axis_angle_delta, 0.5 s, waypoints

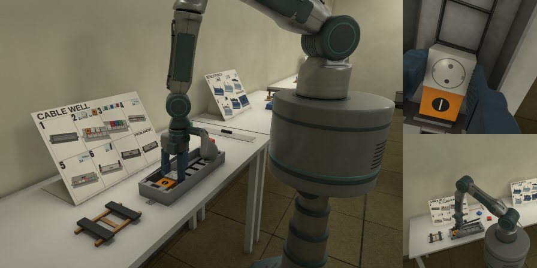R 302 373 38, 0 0 -100, -97 -23 0, 49. Base. Camera -299 871 469, 67 -66 -34, -70 -71 0

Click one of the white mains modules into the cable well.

position: 0.0 -0.1 -1.2; rotation: -0.64 -0.12 -0.76 0.7; gripper: 3.6
base: 0.0 0.0 0.0
